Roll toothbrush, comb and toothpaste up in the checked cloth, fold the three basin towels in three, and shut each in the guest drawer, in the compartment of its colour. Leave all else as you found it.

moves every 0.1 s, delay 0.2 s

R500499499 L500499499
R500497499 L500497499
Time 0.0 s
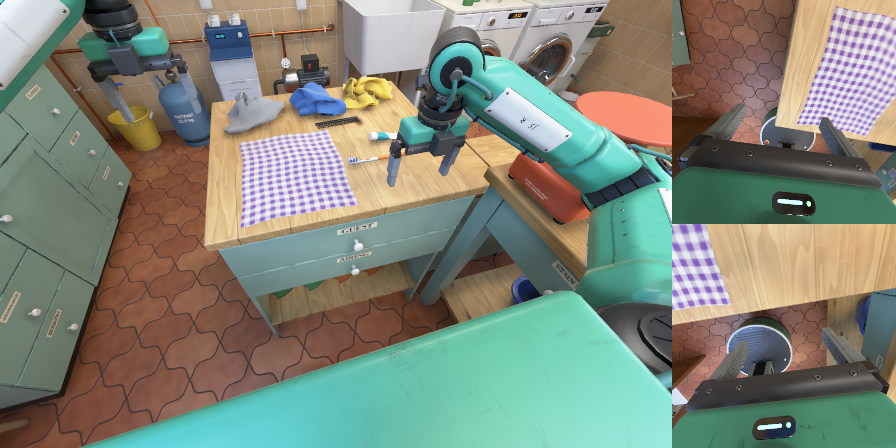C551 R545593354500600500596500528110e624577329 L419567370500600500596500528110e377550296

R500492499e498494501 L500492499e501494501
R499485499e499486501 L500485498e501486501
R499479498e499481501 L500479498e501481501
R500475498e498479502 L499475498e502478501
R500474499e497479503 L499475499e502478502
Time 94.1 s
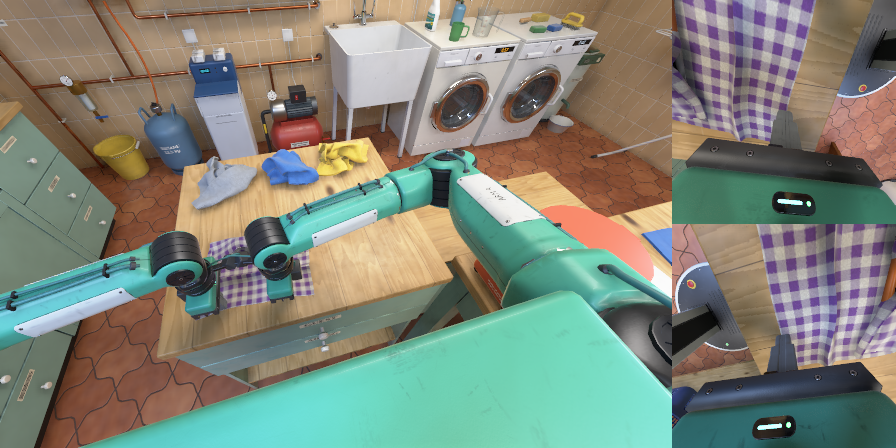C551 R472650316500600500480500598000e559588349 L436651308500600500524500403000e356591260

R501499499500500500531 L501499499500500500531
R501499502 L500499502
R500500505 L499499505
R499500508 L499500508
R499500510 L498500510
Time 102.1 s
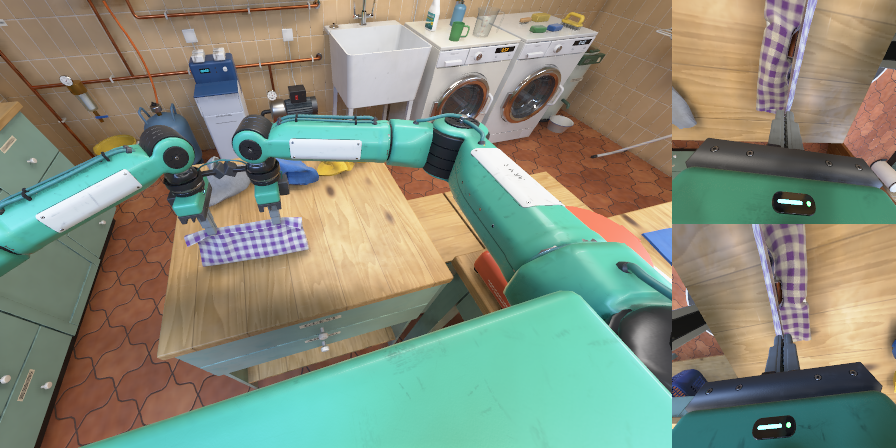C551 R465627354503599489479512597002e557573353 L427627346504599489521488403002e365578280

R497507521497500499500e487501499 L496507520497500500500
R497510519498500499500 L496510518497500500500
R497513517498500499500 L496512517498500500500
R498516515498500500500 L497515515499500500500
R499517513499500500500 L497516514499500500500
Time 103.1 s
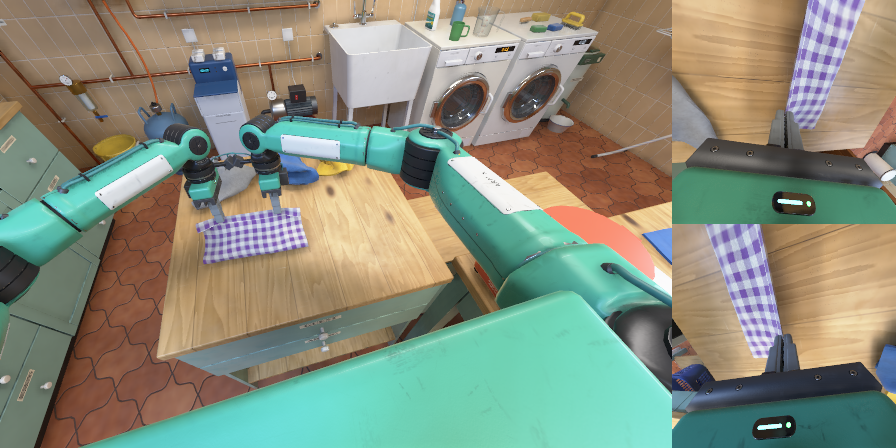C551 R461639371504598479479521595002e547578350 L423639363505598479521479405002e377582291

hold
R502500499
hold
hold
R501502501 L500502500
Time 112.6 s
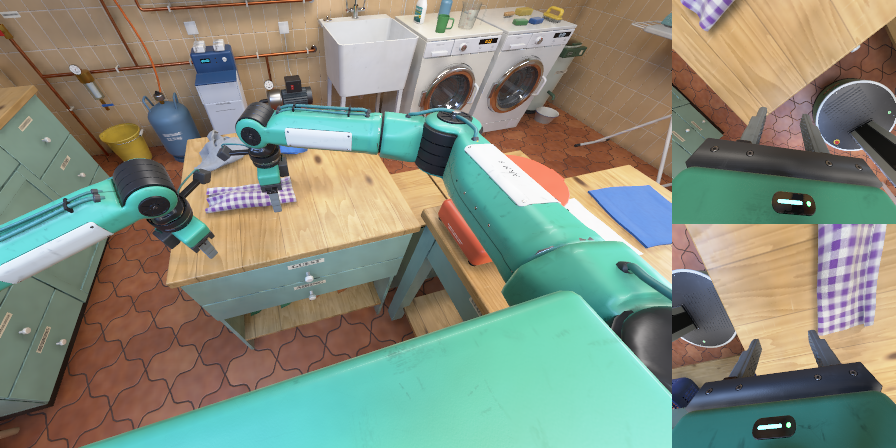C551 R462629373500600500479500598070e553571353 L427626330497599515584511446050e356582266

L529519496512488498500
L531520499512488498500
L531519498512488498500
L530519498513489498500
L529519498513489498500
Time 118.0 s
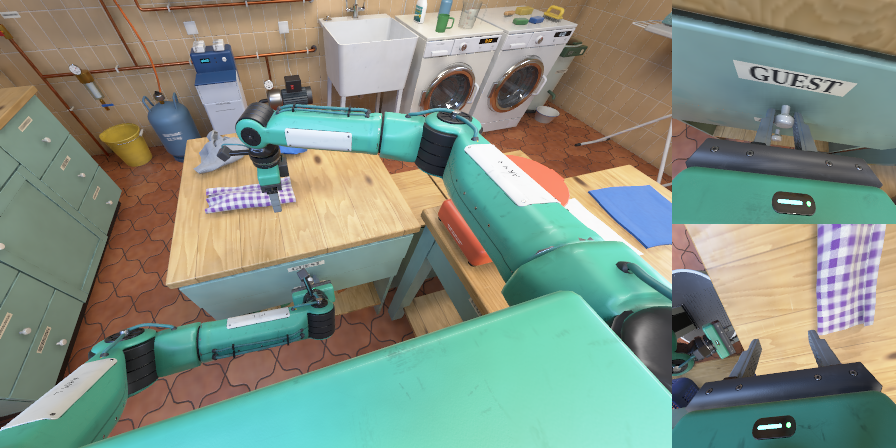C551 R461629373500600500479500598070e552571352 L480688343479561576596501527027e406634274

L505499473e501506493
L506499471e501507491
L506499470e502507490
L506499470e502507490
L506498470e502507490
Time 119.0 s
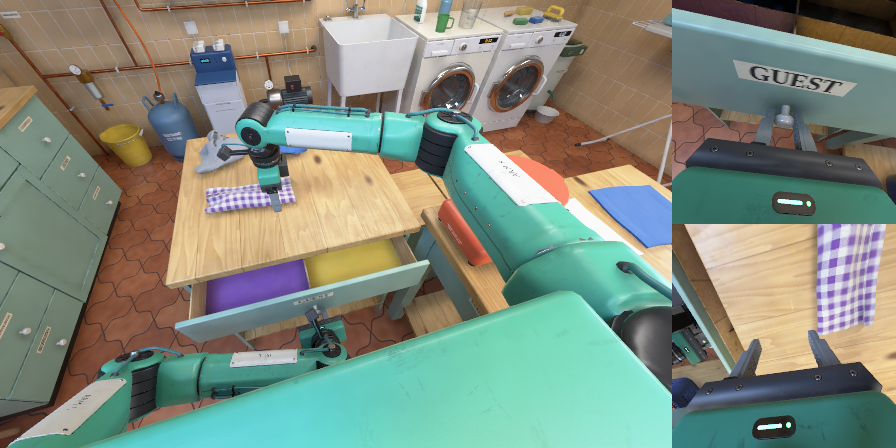C551 R462629373500600500479500598070e552571352 L487688317478561576596501527027e408640265

L507499470e505507489
L506499470e505507489
L506499470e505507489
L506499470e506507490
L506499472
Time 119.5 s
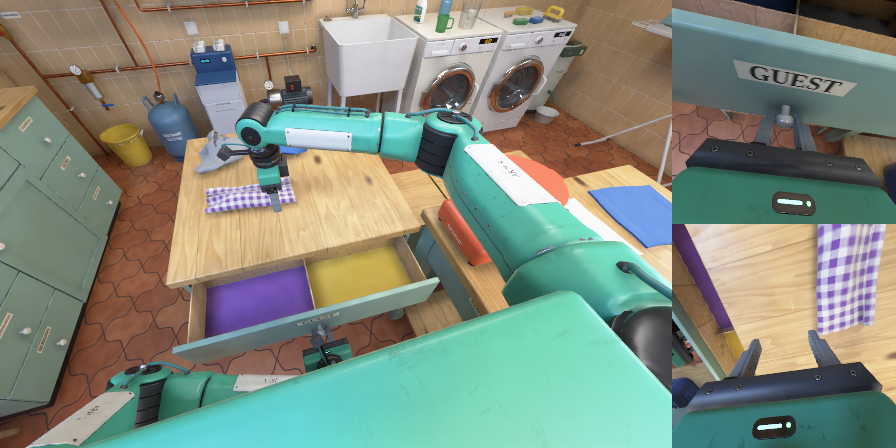C551 R461629373500600500479500598070e552571352 L491688303478561576596501527027e411644260

L505499476
L503499482
L502499489
hold
hold
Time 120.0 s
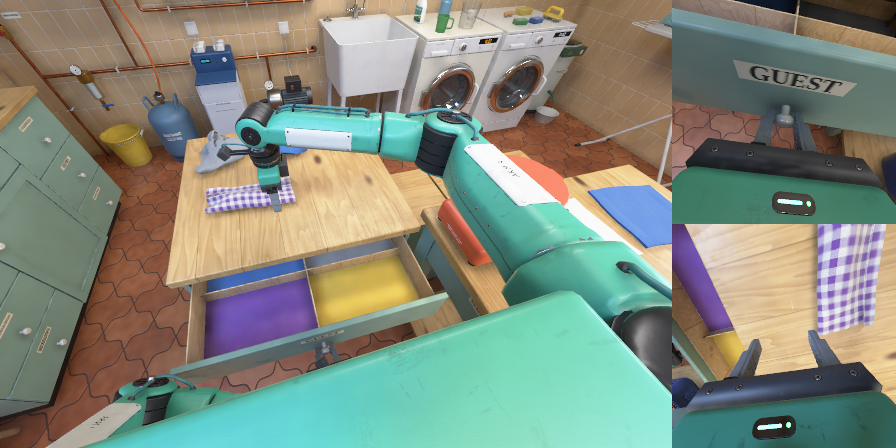C551 R461629373500600500479500598070e552571353 L494688293478561576596501527027e414647256

hold
L501499491498500500500
L503499485497500499500
L505500477495500499500e503503493
L506500472493500498500e504504491
L507500470493500498500
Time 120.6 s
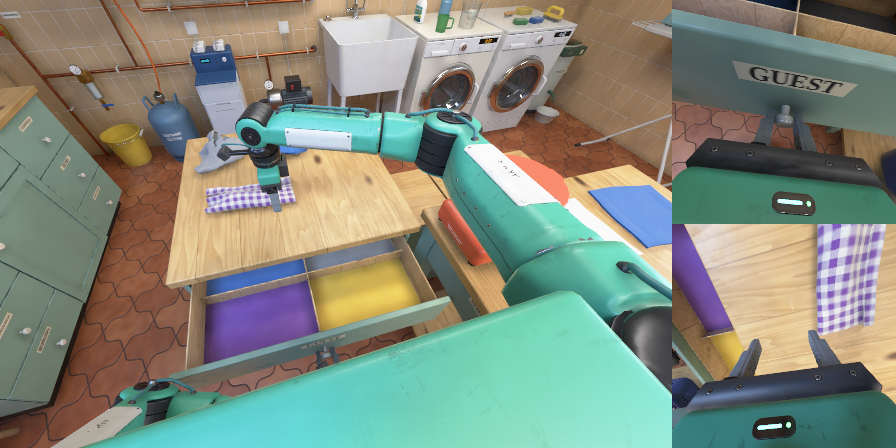C551 R461629373500600500479500598070e552571352 L495688290479563574596501527027e415648254

L507500470493500498500e503508479
L507500470492500498500e503510470
L507500470492500498500e503511465
L507500470493500498500e504510464
L499499500500500500500
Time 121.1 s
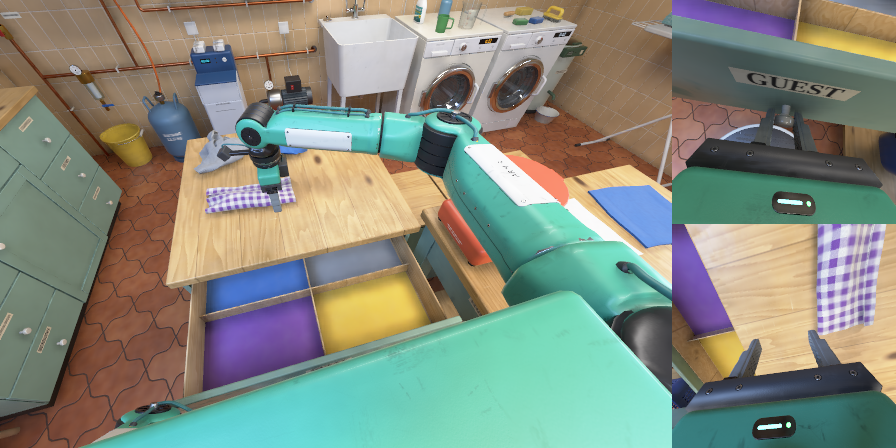C551 R461629373500600500479500598070e552571353 L499688276481573566596501527027e417651245

hold
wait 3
L499500499
R499498499
R499495499e499496500 Le499496500
R499491499e499492500 Le499492499
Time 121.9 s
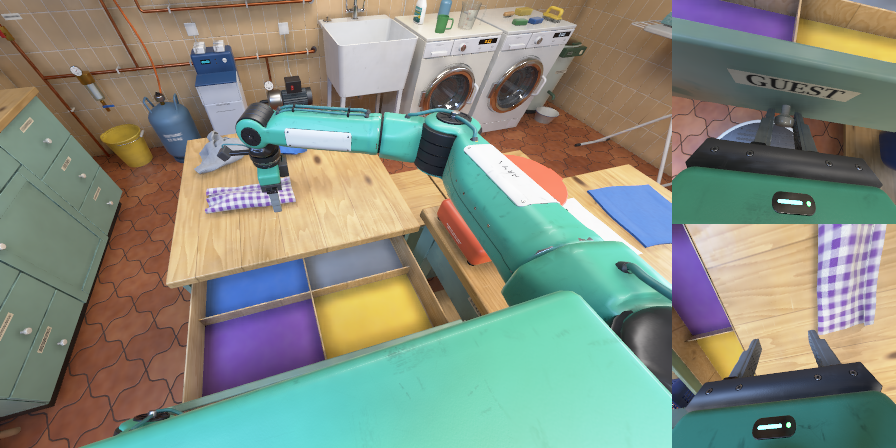C551 R461629374500600500479500598070e552571353 L498688276481574565596501527027e417652243

R499487499e499488500 L499501500e498487498
R500484498e499486500 Le498484498
R500482498e499484500 Le498482498
R501481499e499482500 Le499481498
R500480500e499481500 Le499481498
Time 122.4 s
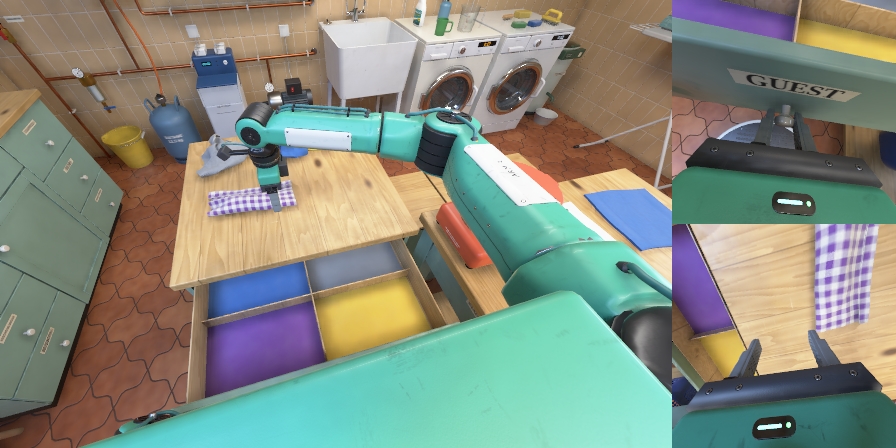C551 R461629374500600500479500598070e552571353 L499693276481574565596501527027e417653242

R500480500e499480500 Le500481498
R500480499e499481500 Le500481498
R500481499e499482500 Le501481498
R500483499e499484500 L499500499e501483499
R500485499e499487500 Le501486499
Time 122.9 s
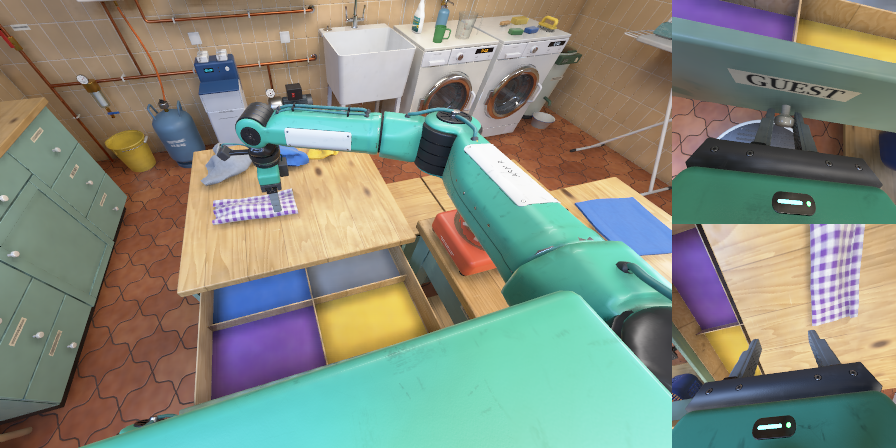C551 R461629374500600500479500598070e552571353 L499704276481574565596501527027e418653240

R500488499e499490500 Le500490499
R500492499e499493500
R500496499
hold
hold
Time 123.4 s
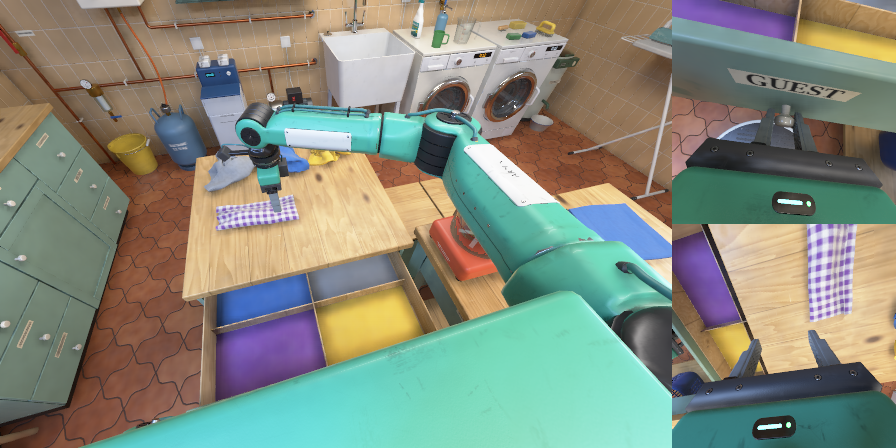C551 R461629373500600500479500598070e552571353 L499710275481574565596501527027e419653239

L500500496499500500500
L501500493498500499500
L502500489497500499500
L503500486497500499500
L503500486497500499500
L503500486496500499500
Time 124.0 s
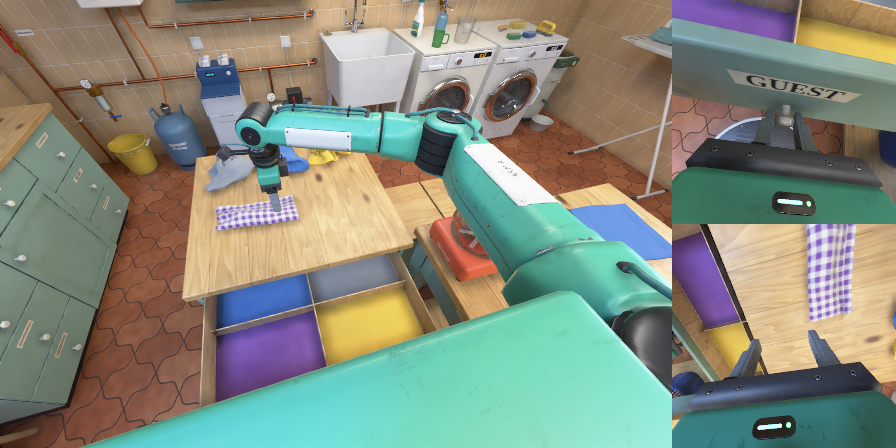C551 R461629373500600500479500598070e552571353 L500711273482575563596501527027e419654238

L502500487496500499500
L502500488497500499500
L501500491
hold
hold
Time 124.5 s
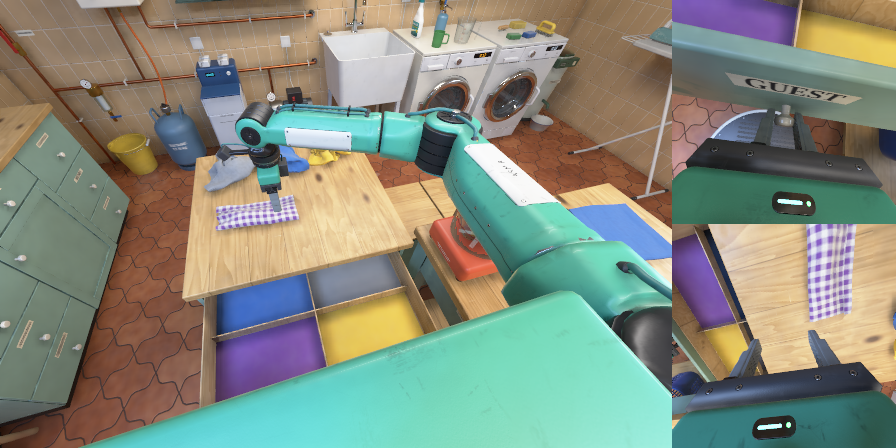C551 R461629373500600500479500598070e552571353 L501711269483578560596501527027e419654235

hold
L501500492499500499500e499498501
L502500488498500499500
L502500486498500499500
L502500485497500499500
L503500485
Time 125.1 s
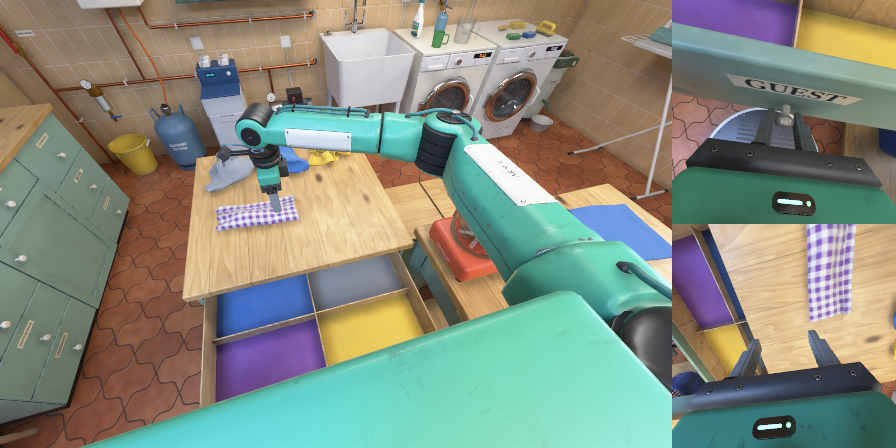C551 R461629373500600500479500598070e552571353 L501711267483579559596501527027e419654235

L503500485498500499500
L502500485497500499500
L502500486
hold
hold
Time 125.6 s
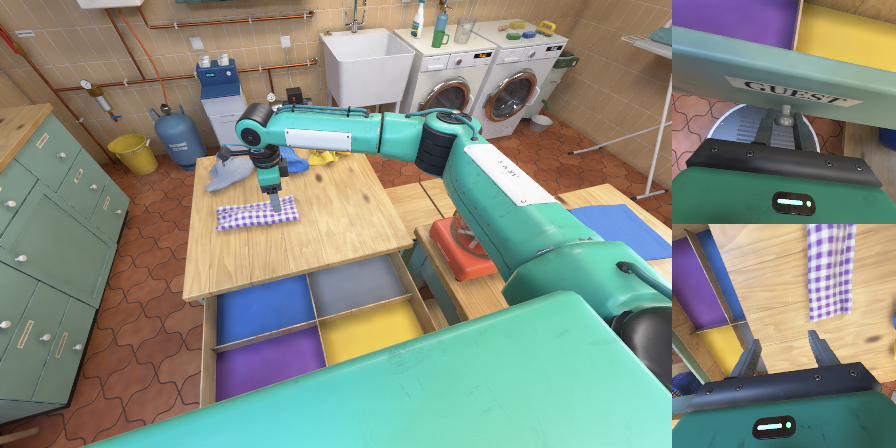C551 R461629373500600500479500598070e552571353 L503711261484582556596500527027e420655232

hold
L500500492
L501500488498500500500e500500499
L502500485
L502500485498500499500
L503500484
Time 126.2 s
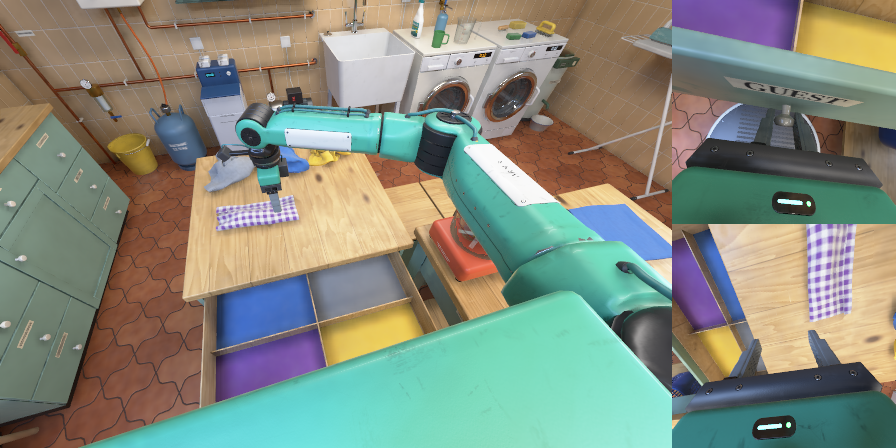C551 R461629373500600500479500598070e552571353 L503711259484582555596500527027e421655231

L502500484498500499500
L502501485
L502501487498500500500
L501500490
hold
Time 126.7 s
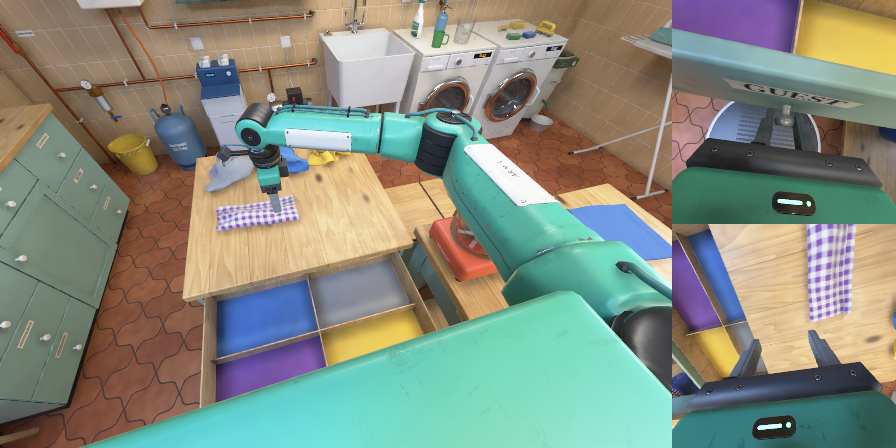C551 R461629373500600500479500598070e552571353 L505711253485583554596500527027e422656228

hold
hold
L499501498499500500521
L498501499
L499500500
hold
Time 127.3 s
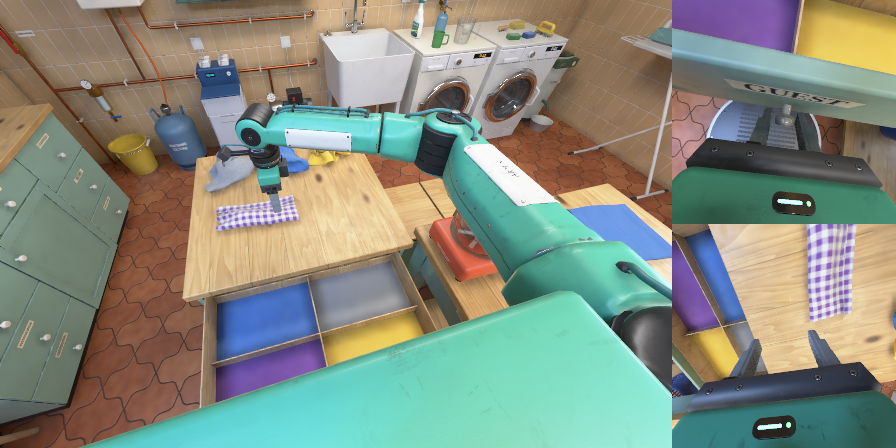C551 R461629373500600500479500598070e552571353 L505712251485584552596500527045e422656227

hold
hold
L500493499500501500536
L500485499e498500505
L499476499e498499506
L499470498500501501500e499499505
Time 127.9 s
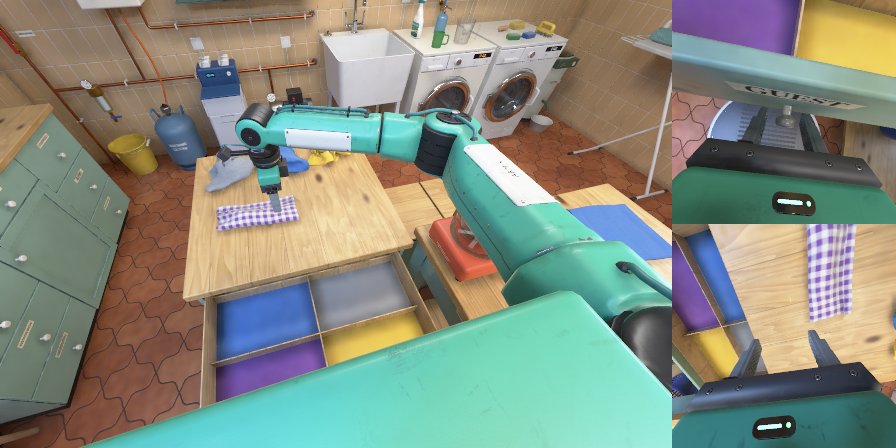C551 R461629374500600500479500598070e552571353 L505711252486584552596500526051e422656227

L499467498e499499503
L499467499500501501500e500501494
L499467499e501502481
L499468499500501501500e502502474
R501498498 L497470503500502501500e501501478
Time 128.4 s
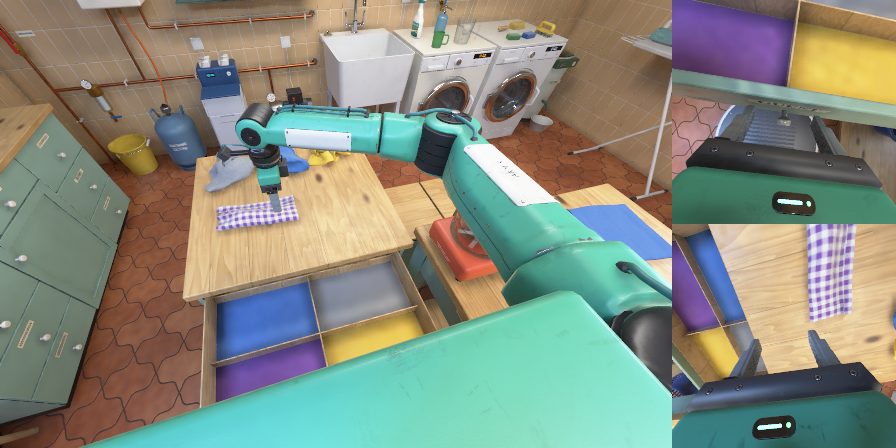C551 R461629373500600500479500598070e552571353 L505695251486584552597501525084e421656228

R502499499 L492474510499503502500e498500485
R503499500 L484483522498506503500e490498486
R504499500 L477492532497509504500e483496487
R504499500 L472496538496510505500e478494503
R504499499 L471496539496510505500e475493521
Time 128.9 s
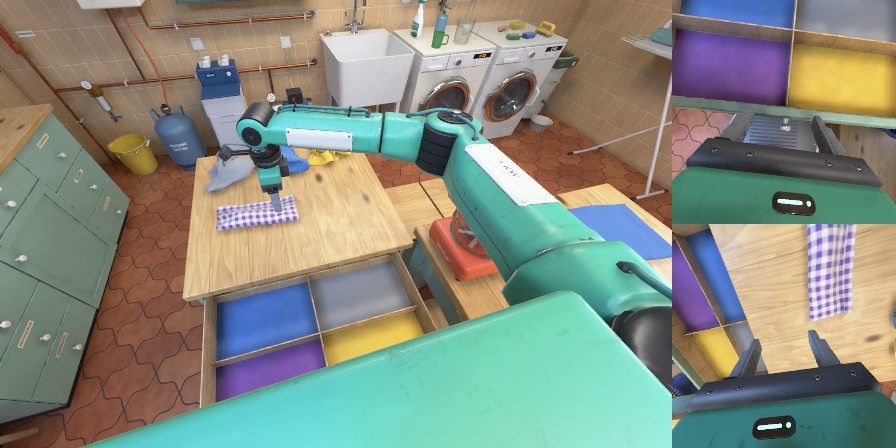C551 R462629374500600500479500598070e553571353 L501681256486585550598504519084e419656217

R505499499 L472495540496511505500e474491530
R505499500 L473495540495511505500e474490531
R505499500 L473495540495510505500e475488531
R505499499 L473496539495510504500e475486529
R506499499 L473495537495511504500e475485528
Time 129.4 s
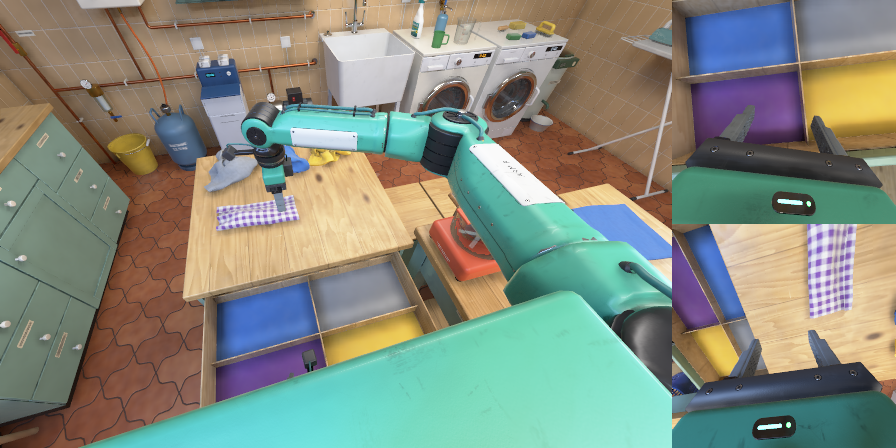C551 R464629374500600500479500598070e555571353 L486679278488588545599514498084e407652226

R508499500 L473493536495511504500e475483527
R513499501500501500500 L474490533494512504500e474479531
R518499502500503500500 L476487530492514503500e473475533
R521499502500503500500 L478484528491515502500e476475530
R522499503500503500500 L478482526491515502500e479476525
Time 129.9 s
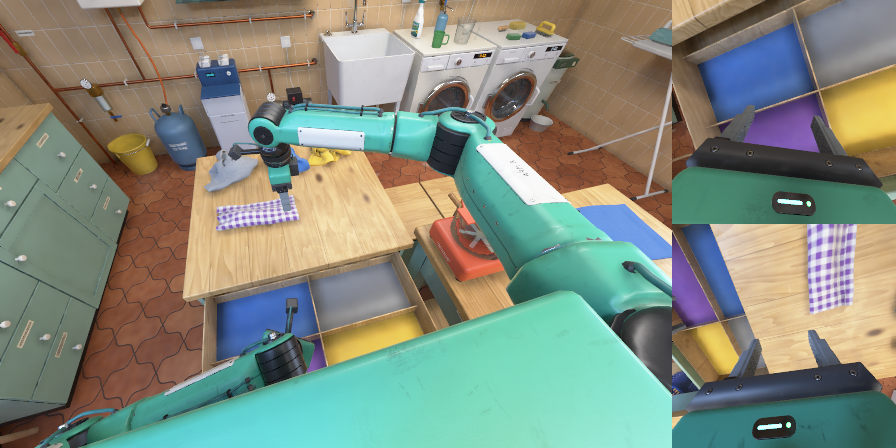C551 R469629374500600500479500598070e559571353 L471676298490592538595520476084e393643242

R523499502500503500500 L478483526491515502500e481476523
R523499501500503500500 L478483526491514502500
R522499502500503500500 L477483526491514502500
R522500503500503500500 L477484526492515502500
R521500502500503500500 L478486528492515502500
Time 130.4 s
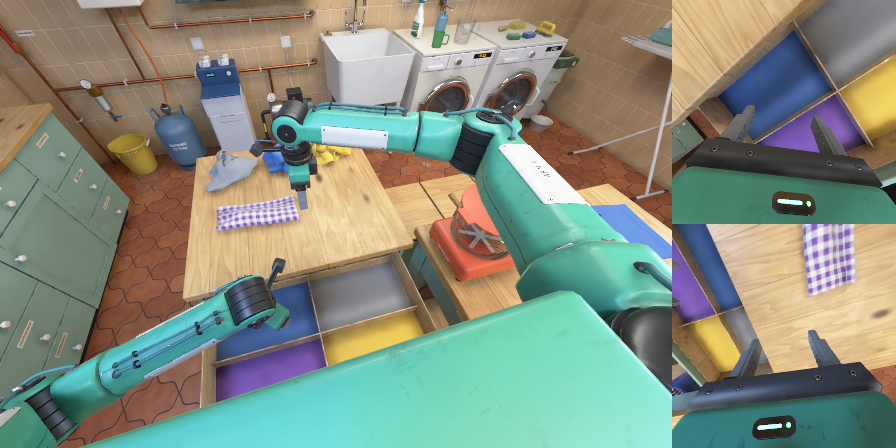C551 R480629376500600500485500599070e571571353 L459667312495597524583517447084e382630255

R520499502500503500500 L480489531493514502500
R517499501500503500500 L484493539495513501500
R515499501500503499500 L487498545497512501500
R514499502500503499500 L487500548498511500500
R514499501500503500500 L487501548498511500500
